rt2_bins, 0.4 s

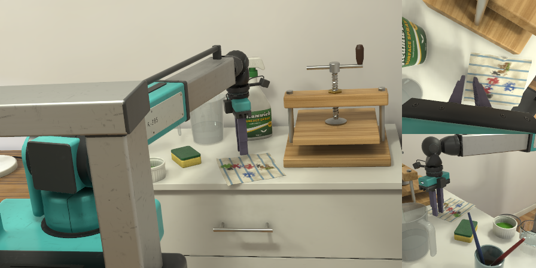R 843 -191 848, 0 0 -100, -95 -32 0, 24. Camera -1041 -493 1565, 92 21 -33, 19 -98 -9

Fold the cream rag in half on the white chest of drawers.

0 128 128 117 128 128 128 206
